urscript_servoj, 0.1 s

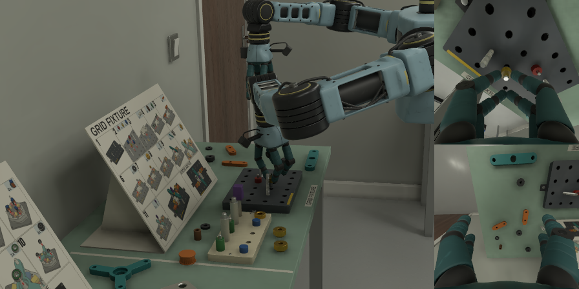R joints 96 45 -86 96 95 -97 -39, 497 -193 202, 0 0 -100, 0 100 0, 112, tips 19 -66 131, 19 66 131, -19 66 131, -19 -66 131. L joints 74 39 -87 109 -97 83 29, 403 86 57, -9 -11 -99, 75 -66 0, 13, tips 19 13 131, 19 -15 131, -19 -6 128, -19 7 128. Torso joints 732. Base. Camera 124 1513 596, 27 -91 -30, -96 -27 -5
servoj([1.6725, 0.7824, -1.5086, 1.6671, 1.6552, -1.6969, -0.6791]) # right
rq_move(0) # right
set_thumb([0.019, -0.066, 0.131]) # right
set_index([0.019, 0.066, 0.131]) # right
set_middle([-0.019, 0.066, 0.131]) # right
set_ring([-0.019, -0.066, 0.131]) # right
servoj([1.2900, 0.6802, -1.5188, 1.9085, -1.6952, 1.4548, 0.5028]) # left
rq_move(226) # left
set_thumb([0.019, 0.013, 0.131]) # left
set_index([0.019, -0.015, 0.131]) # left
set_middle([-0.019, -0.006, 0.128]) # left
set_ring([-0.019, 0.007, 0.128]) # left
set_torso([0.732])
set_base([0.000, 0.000, 0.0000])

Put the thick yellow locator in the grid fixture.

servoj([1.2877, 0.6763, -1.5210, 1.9057, -1.6987, 1.4525, 0.5045]) # left
rq_move(254) # left
set_thumb([0.019, 0.005, 0.128]) # left
set_index([0.019, -0.003, 0.126]) # left
set_middle([-0.019, -0.004, 0.127]) # left
set_ring([-0.019, 0.003, 0.126]) # left
